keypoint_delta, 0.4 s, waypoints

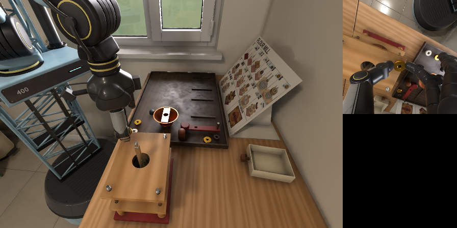R -141 331 320, 0 100 0, -27 0 96, 25, tips 0 -26 176, 30 97 175, 0 22 178, -30 105 172. Camera 1364, -2 66 75, 100 3 0

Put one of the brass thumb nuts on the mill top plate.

R500502500496501515504501485t500505499i500500500m500492498r500504497
